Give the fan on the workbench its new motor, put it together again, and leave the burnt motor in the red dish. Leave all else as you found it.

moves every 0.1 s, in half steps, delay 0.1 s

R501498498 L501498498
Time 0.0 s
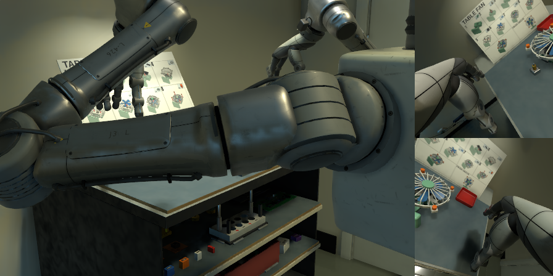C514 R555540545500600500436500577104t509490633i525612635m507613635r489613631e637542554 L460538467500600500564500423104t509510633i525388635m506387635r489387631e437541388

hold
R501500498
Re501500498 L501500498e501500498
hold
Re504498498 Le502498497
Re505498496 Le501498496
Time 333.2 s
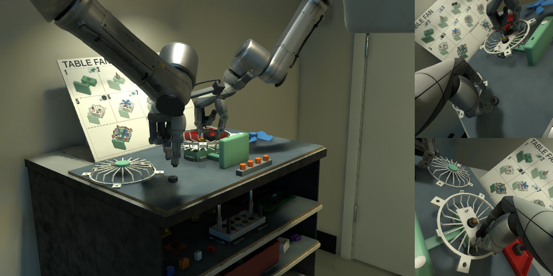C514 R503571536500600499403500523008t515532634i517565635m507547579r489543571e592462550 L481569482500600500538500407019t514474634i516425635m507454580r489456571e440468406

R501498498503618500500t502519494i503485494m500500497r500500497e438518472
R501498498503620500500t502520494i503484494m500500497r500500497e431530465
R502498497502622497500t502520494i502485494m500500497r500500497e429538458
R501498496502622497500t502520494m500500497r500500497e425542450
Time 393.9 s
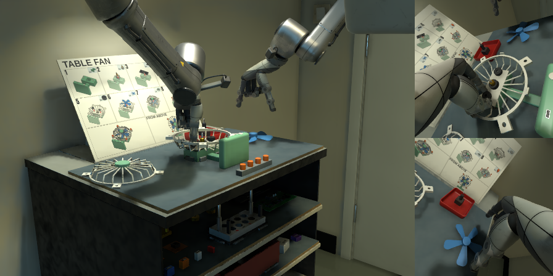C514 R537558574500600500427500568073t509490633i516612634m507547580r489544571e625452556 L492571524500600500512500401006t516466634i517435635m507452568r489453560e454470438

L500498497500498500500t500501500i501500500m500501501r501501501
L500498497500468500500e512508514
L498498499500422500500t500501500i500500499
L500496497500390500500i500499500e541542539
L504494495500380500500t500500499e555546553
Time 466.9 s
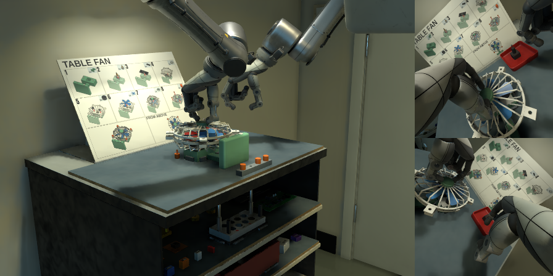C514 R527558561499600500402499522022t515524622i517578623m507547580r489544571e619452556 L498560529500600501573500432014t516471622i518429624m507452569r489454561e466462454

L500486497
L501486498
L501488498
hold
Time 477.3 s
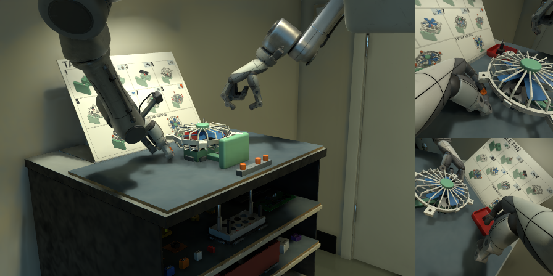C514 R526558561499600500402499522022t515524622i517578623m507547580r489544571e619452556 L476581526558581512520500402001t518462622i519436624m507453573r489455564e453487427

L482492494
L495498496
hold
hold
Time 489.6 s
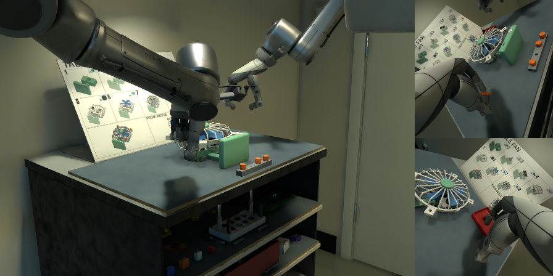C514 R526558561499600500402499522022t515524622i517578623m507547580r489544571e619452556 L491568480489599503518505402001t518462621i519438624m507451569r489453561e443487398

L601504540487508556500t500493498e600564668
L592506558488508554500t500493498e615552659
L581506565488508549500t500493498e617538636
L573508559491506541500t500493498e611528608
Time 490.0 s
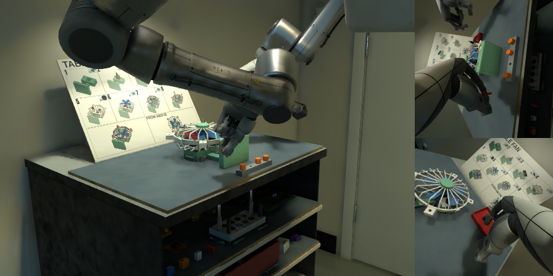C514 R526558561499600500402499522022t515524622i517578623m507547580r489544571e619452556 L512568486447585498510503401001t518462622i519438624m507451568r489454561e462500430

L556510546494504528500t500493498e585518573
L538512529496502515500t499493498e557512541
L521516516499502507500t499494498i501506497
L512520507t499495498i501505498
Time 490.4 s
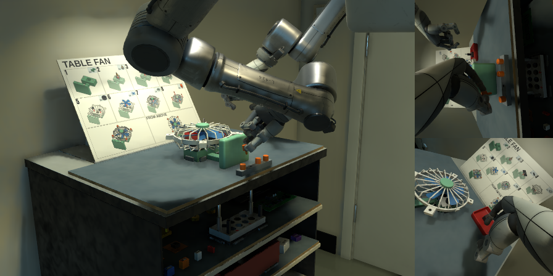C514 R527558561499600500402499522022t515524622i517578623m507547580r489544571e619452556 L523569496430571495507500400001t518462622i519438624m507451568r489454561e481505447

L509522502t499497499i500503499m500500501
L506522499t499497499m500501502r500501502
L502514497t499497499m500501503
Lt499497499i501503498r500501503
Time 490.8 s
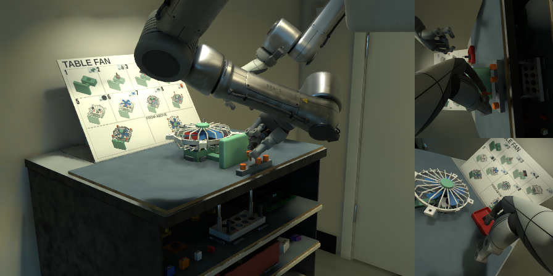C514 R526558561499600500402499522022t515524622i517578623m507547580r489544571e619452556 L525574498429570495506500400001t518462622i519438624m507451568r489454561e485508447

L501498498t499497499m500500502
Lt499497499
Lt499497499
Lt499497499
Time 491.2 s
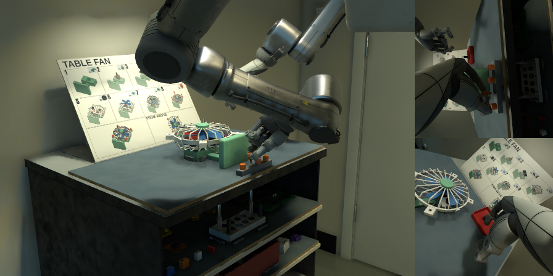C514 R527558561499600500402499522022t515524622i517578623m507547580r489544571e619452556 L526575498429570496506500400001t518462622i519438624m507452572r489455564e485508447

L497498498t499497499
Lt499497499i500503499
Lt499497499
Lt499497499
Lt499497499
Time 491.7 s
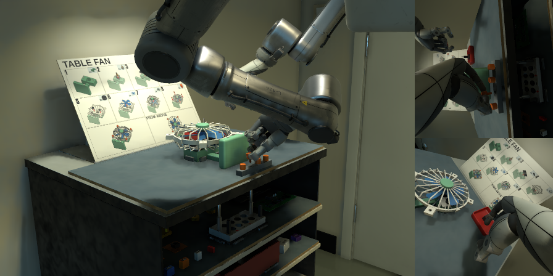C514 R527558561499600500402499522022t515524622i517578623m507547580r489544571e619452556 L525575498429570496506500400001t518462622i519437624m507452572r489455564e485508447

Lt499497499
L500500497t499497499
L498504499t499497499
L498506499t499497499
L498506499t499497499
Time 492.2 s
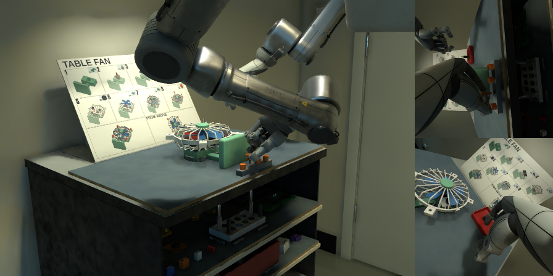C514 R527558561499600500402499522022t515524622i517578623m507547580r489544571e619452556 L525576498429570496506500400001t518462622i519437624m507452572r489455564e485508447

L500504497t499497499
L500502497t499497499
Lt499497499
Lt499497499
Lt499497499
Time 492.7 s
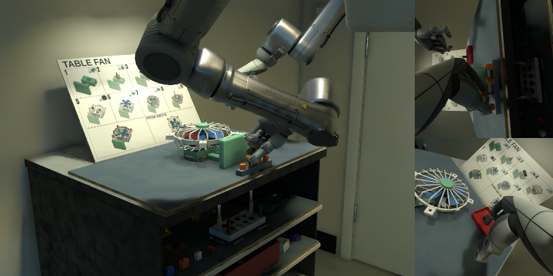C514 R527558561499600500402499522022t515524622i517578623m507547580r489544571e619452556 L525577498429570496506500400001t518462622i519437624m507452572r489455564e485508447

Lt499497499
Lt499497499
Lt499497499
Lt499497499
L501502498t499497499
L501504498t499497499
L501504498t499497499
L500506497t499497499
L501506496t499497499
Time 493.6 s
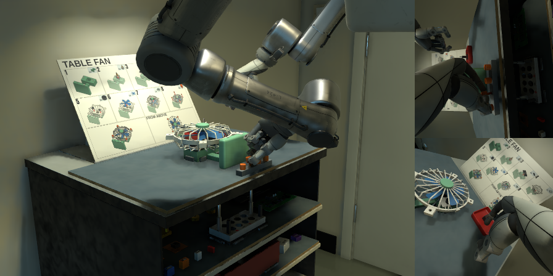C514 R527558561499600500402499522022t515524622i517578623m507547580r489544571e619452556 L525577498429570496506500400001t518462622i519438624m507452572r489455564e485509447

Lt499497499
Lt499497499
Lt499497499
Lt499497499
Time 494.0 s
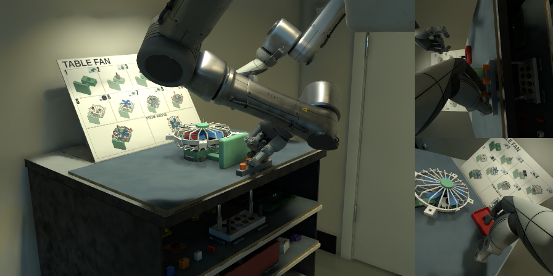C514 R527558561499600500402499522022t515524622i517578623m507547580r489544571e619452556 L525578498429570496506500400001t518462622i519438624m507452572r489455564e486509446

Lt499497499
L501500498t499497499
L501502498t499497499
L501504498t499497499
Lt499497499
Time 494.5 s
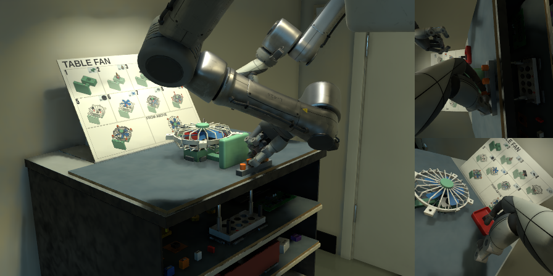C514 R527558561499600500402499522022t515524622i517578623m507547580r489544571e619452556 L525579498429570496506500400001t518462622i519438624m507452572r489455564e486510446

Lt499497499
L500500497t499497499
Lt499497499
Lt499497499
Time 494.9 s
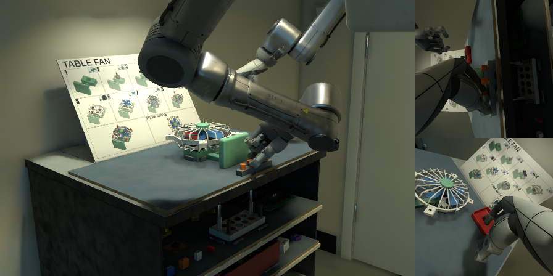C514 R527558561499600500402499522022t515524622i517578623m507547580r489544571e619452556 L526579498429570496506500400001t518463622i519438624m507452572r489455564e486510446

Lt499498499i500502499
Lt500500501i500501500
Lt500501500i500499500
hold
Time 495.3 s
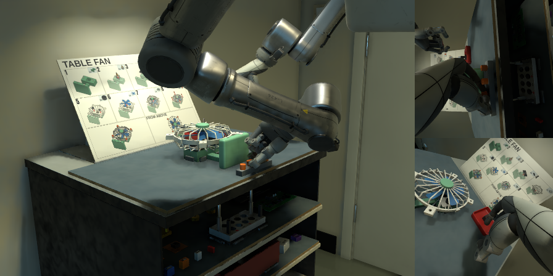C514 R527558561499600500402499522022t515524622i517578623m507547580r489544571e619452556 L526579498429570496506500400002t517463622i519437624m507452572r489455564e486510446

Lt500501500i500498500
Lt500501500
Lt499505500i499495500
Lt499505500i499494500m500501504r500501504
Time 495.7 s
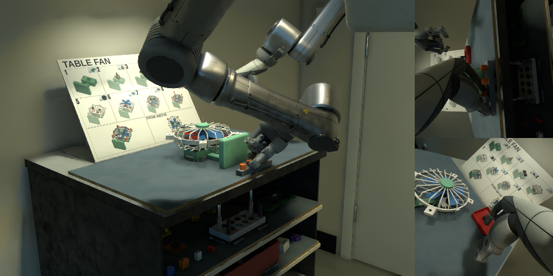C514 R527558561499600500402499522022t515524622i517578623m507547580r489544571e619452556 L526579498429570496506500400005t517465622i519435624m507452572r489455564e486510446

L500492497m499501506r500501505
L500482497t500501500m499500506r500501505e494488508
L500476497m500500504r500501504e493484509
L500474497
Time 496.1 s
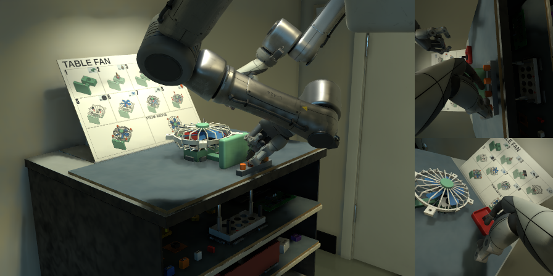C514 R527558561499600500402499522022t515524622i517578623m507547580r489544571e619452556 L525577498429570496506500400011t516469622i518429624m507453578r489456569e486509447

L498472499503494492500m500500502
L498474499507486481500
L495474496512478469500
L494476495513474460500
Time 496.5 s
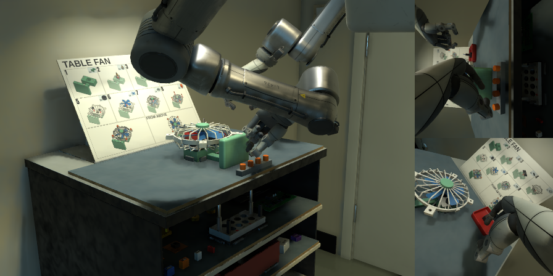C514 R527558561499600500402499522022t515524622i517578623m507547580r489544571e619452556 L526572498437577494513502401011t517469622i518429624m507453580r489457571e483508446

L489476494517470455500e459510451
L489478491518468453500e460512444
L489478489517466452500e463518436
L488480486515468454500e467522432
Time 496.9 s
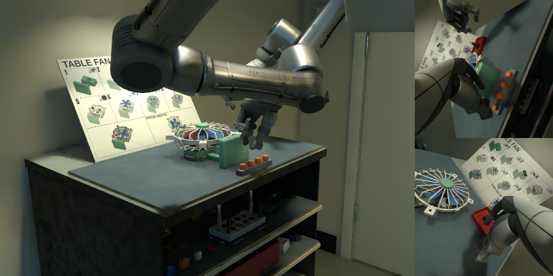C514 R526558561499600500402499522022t515524622i517578623m507547580r489544571e619452556 L525568497468595493536505407011t517469622i518429624m507453580r489457571e475510435

L487482485516472459500e470520434
L489484484514476465500e477516442
L493488487510482475500
hold
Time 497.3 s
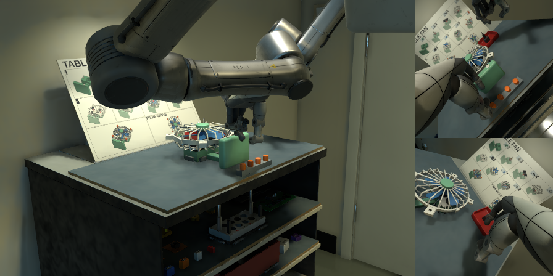C514 R527558561499600500402499522022t515524622i517578623m507547580r489544571e619452556 L524565495498600499555500417011t517469622i518429624m507453580r489457571e468515422

hold
hold
hold
L500498497e496492505
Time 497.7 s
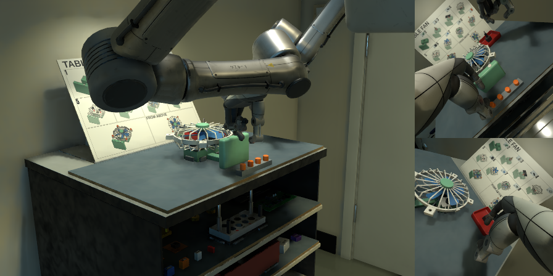C514 R527558561499600500402499522022t515524622i517578623m507547580r489544571e619452556 L524564495500600500557500418011t517469622i518429624m507453580r489457571e468515419

Le482464524
Le469432547
Le468414558
Le474408563
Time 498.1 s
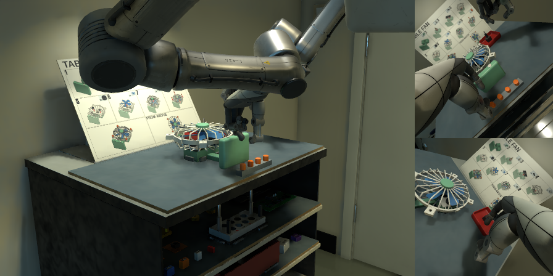C514 R526558561499600500402499522022t515524622i517578623m507547580r489544571e619452556 L524564494500600500557500418011t517469622i518429624m507453580r489457571e464508424

Le481406564
Le491406564
Le501406564
Le508404565
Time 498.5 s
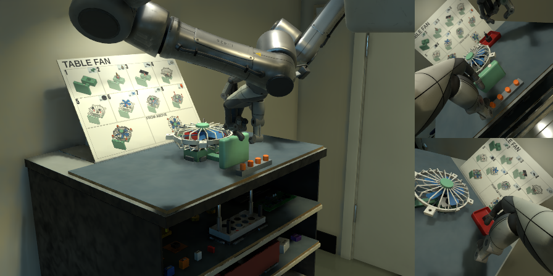C514 R527558561499600500402499522022t515524622i517578623m507547580r489544571e619452556 L524564494500600500557500418011t517469622i518429624m507453580r489457571e461489437

Le518406565
Le516432545
hold
hold
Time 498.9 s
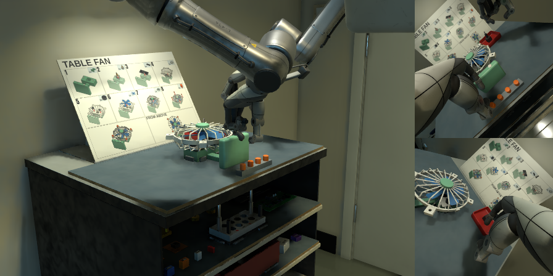C514 R527558561499600500402499522022t515524622i517578623m507547580r489544571e619452556 L524564495500600500557500418011t517469622i518429624m507453580r489457571e464472450

hold
L500498497
L500498497500498500500t500501500i500499499
L498500493500476500500t500502500
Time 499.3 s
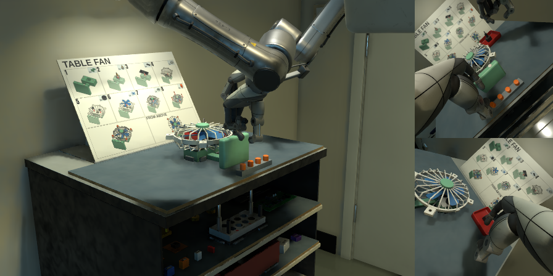C514 R526558561499600500402499522022t515524622i517578623m507547580r489544571e619452556 L523564494500600500557500418011t517469622i518429624m507453580r489457571e464471450

L495502491500452500500i500499500e518534506
L494504488502432501500e525546510
L494504488502422501500e531558506
L494506488499428502500e527558501
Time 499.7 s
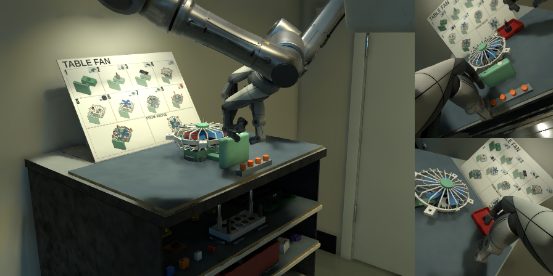C514 R527558561499600500402499522022t515524622i517578623m507547580r489544571e619452556 L522565493501600500583500445014t516471622i518428624m507453580r489457571e467477451

L493510489499444502500e523546500
L496520492500466503500
L498526496
L501520496
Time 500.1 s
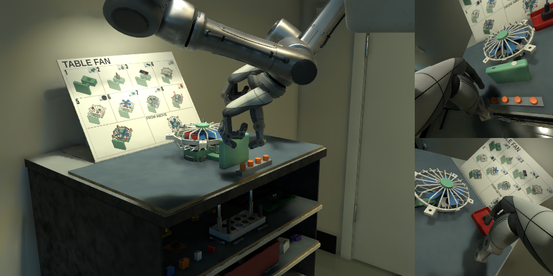C514 R527558561499600500402499522022t515524622i517578623m507547580r489544571e619452556 L521568492500600500597500477014t516471622i518428624m507453580r489457571e472488450

hold
L500500497
hold
L500500497
L500518497
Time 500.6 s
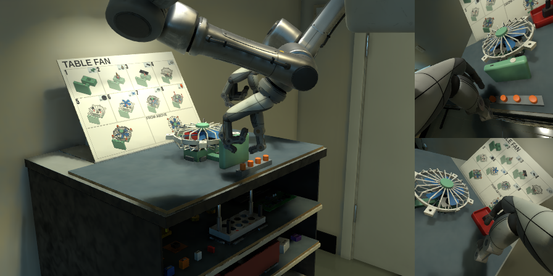C514 R527558561499600500402499522022t515524622i517578623m507547580r489544571e619452556 L521570492500600500597500477014t516471622i518428624m507453580r489457571e473489450

L500536497
L500542497
L500536497e508514499
L501522496
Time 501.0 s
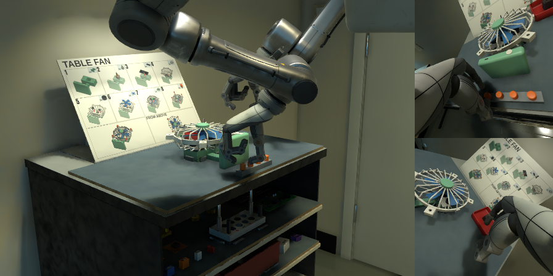C514 R527558561499600500402499522022t515524622i517578623m507547580r489544571e619452556 L521578491500600500597500477014t516471622i518428624m507453580r489457571e474493449

hold
hold
hold
L498498499t500497500i500503500
Lt501496500i501505500
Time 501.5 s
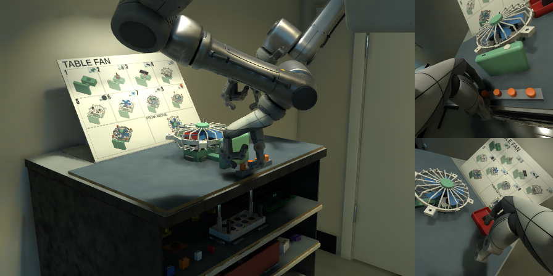C514 R527558561499600500402499522022t515524622i517578623m507547580r489544571e619452556 L521580491500600500597500477014t516471622i518428624m507453580r489457571e475494450

Lt501496500i501505500
Lt501496500i501505500
Lt501496500i500505500
Lt501496500i500505500
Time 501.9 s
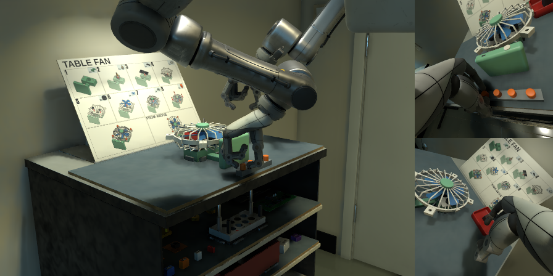C514 R527558561499600500402499522022t515524622i517578623m507547580r489544571e619452556 L521580492500600500597500477006t517466622i519434624m507453580r489457571e475494450

Lt501496500i500505500
Lt500499500i500501499
Lt500496499i501505497m500500499r500500499
Lt501492497i502509495m500500496r500500497
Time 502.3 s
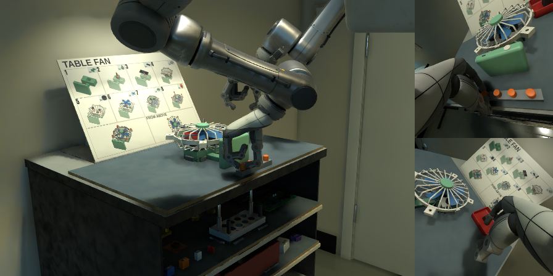C514 R527558561499600500402499522022t515524622i517578623m507547580r489544571e619452556 L521580492500600500597500477002t517463622i519436624m507453580r489457571e475494450

Lt501489496i502512494
L500496497t501489496i502510495m500500496r500500497
L500474497t501489496i502510495m500500497r500500497
L500450497t501489496m500500497r500500497
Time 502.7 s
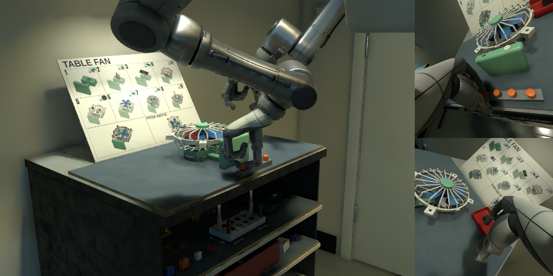C514 R527558561499600500402499522022t515524622i517578623m507547580r489544571e619452556 L521580492500600500597500477001t518463622i519438623m507453576r489457568e475494450

L501436498500498500500t501489496m500500497r500500497e485466506
L497428500500494500500t501489497m500500497r500499497e484462508
L487420507500488500500t501489497m500500497r500499497e481458505
L471424518498484499500e479456501
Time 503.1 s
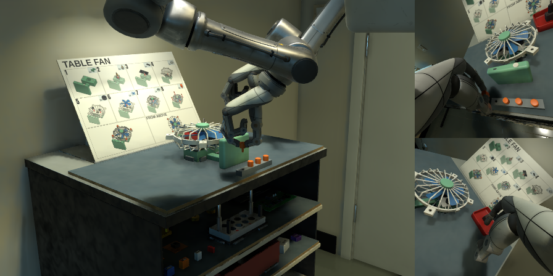C514 R527558561499600500402499522022t515524622i517578623m507547580r489544571e619452556 L521565492500600501598500480000t518462622i520438623m507453571r489456563e472488450

L441448538498480499500t501489496m500499497r500499498e475460493
L416478554500478500500e476470489
L416496554500478500500e483480492
L430504545500482500500t501490496m500499499r500498499
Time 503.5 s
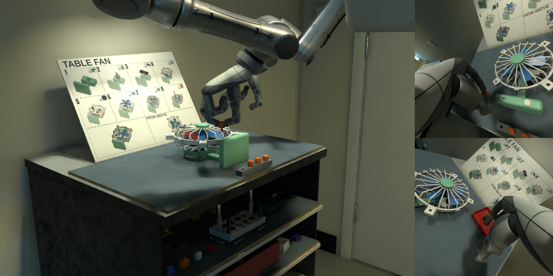C514 R527558561499600500402499522022t515524622i517578623m507547580r489544571e619452556 L507556501500600500600500494001t518462622i520438623m507452568r489455561e467480449

L452518529502486501500
L473528515502490501500
L489522504
hold
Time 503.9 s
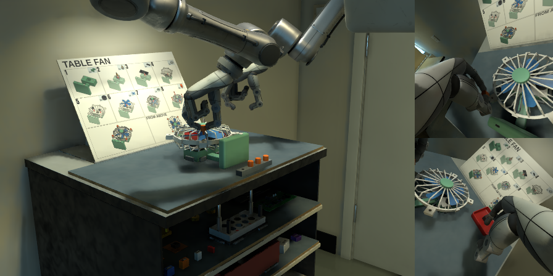C514 R527558561499600500402499522022t515524622i517578623m507547580r489544571e619452556 L498561507501600499600499504001t518462621i520438623m507451568r489453560e466480448

hold
hold
L501504496
L501508496
L501510496
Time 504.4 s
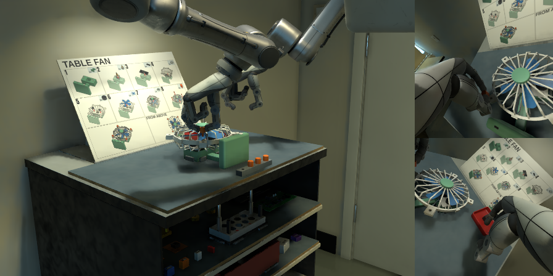C514 R527558561499600500402499522022t515524622i517578623m507547580r489544571e619452556 L498561507500600500600500504001t518462621i520438623m507451568r489453560e466481448

L500510497
hold
hold
hold
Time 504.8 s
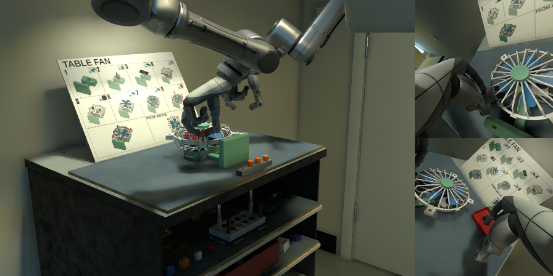C514 R527558561499600500402499522022t515524622i517578623m507547580r489544571e619452556 L498564507500600500600500504001t518462621i520438623m507451568r489453560e467483448

L501500496
hold
L500502497
L500504497
L500506497
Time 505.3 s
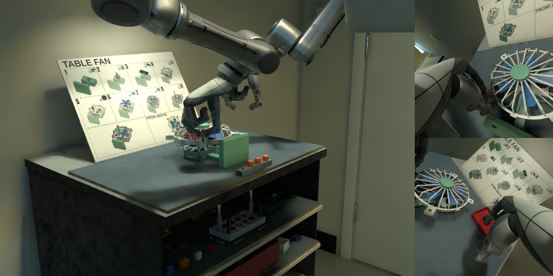C514 R527558561499600500402499522022t515524622i517578623m507547580r489544571e619452556 L498564507500600500600500504001t518462621i520438623m507451568r489453560e467483448

L500504497
L501502496
hold
hold
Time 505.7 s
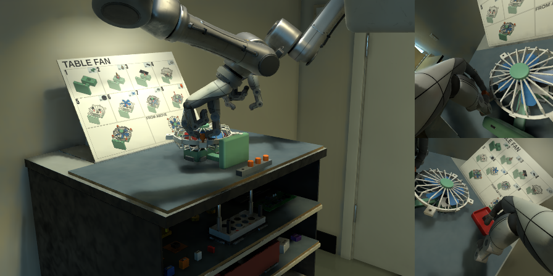C514 R527558561499600500402499522022t515524622i517578623m507547580r489544571e619452556 L498565507500600500600500504001t518462621i520438623m507451568r489453560e467484448

hold
L498498499
hold
L498498499
L497500498
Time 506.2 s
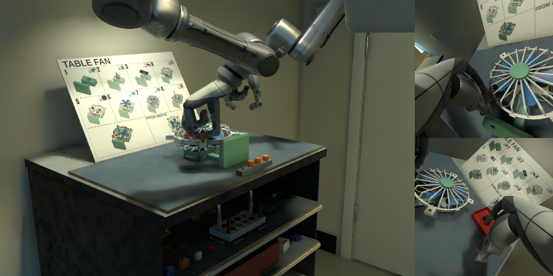C514 R527558561499600500402499522022t515524622i517578623m507547580r489544571e619452556 L498565507500600500600500504001t518462621i520438623m507451568r489453560e467484448

hold
L500498497
Lt502490496i500509496
hold
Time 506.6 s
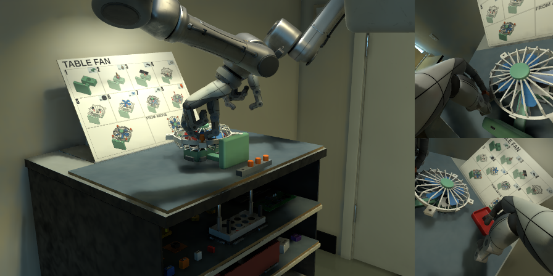C514 R527558561499600500402499522022t515524622i517578623m507547580r489544571e619452556 L498566507500600500600500504000t518461621i520439623m507451568r489453560e467484448

hold
L500498497502500497500
L498498496505500491500
L498498496506500489500
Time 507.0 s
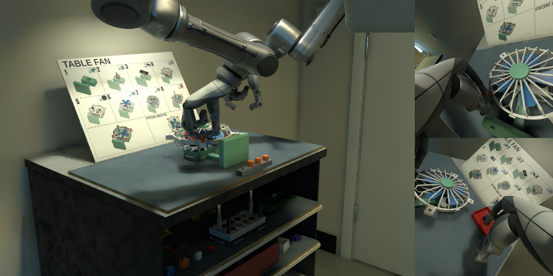C514 R527558561499600500402499522022t515524622i517578623m507547580r489544571e619452556 L498565507502600501600498504001t518462621i519439623m507451568r489453560e467484447

L498498496506500489500e487496487
L501498496503500490500
L500498497503500490500
L500498497t500491498i502510495
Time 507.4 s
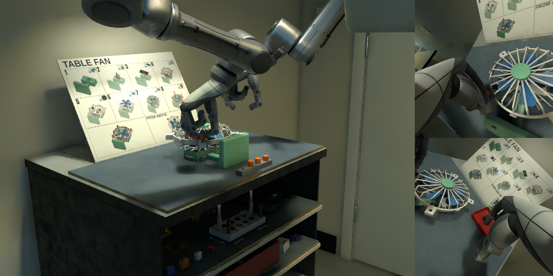C514 R527558561499600500402499522022t515524622i517578623m507547580r489544571e619452556 L498565507510599504599490504000t518460621i519440623m507451567r489453560e464483444

L500498497502500497500t500491498
Lt500491497i502510495
Lt501490497i502511495
Lt501490497
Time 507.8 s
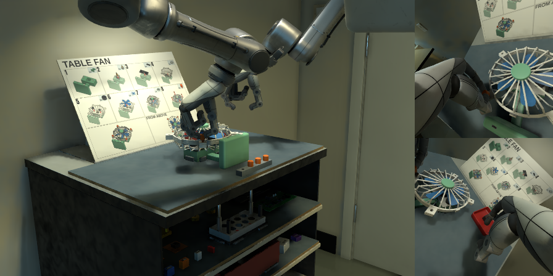C514 R527558561499600500402499522022t515524622i517578623m507547580r489544571e619452556 L498565507512599505599488503000t518460621i519440623m507451567r489453560e462483443

L499500494t501490497
L501500493t501490496
hold
L501502496t501491497i502510495
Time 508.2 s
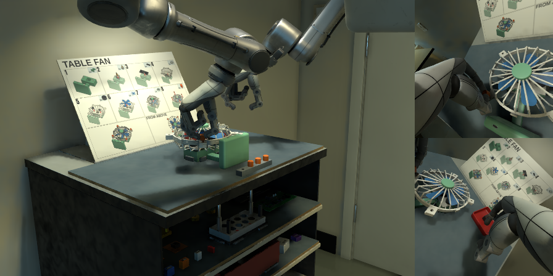C514 R527558561499600500402499522022t515524622i517578623m507547580r489544571e619452556 L498565507512599505599488503000t518461622i519439624m507451567r489453560e462483442

L500504497t501492497
Lt500493498i501508496
L500506497t501492498i502509496
Lt501490497i502510495
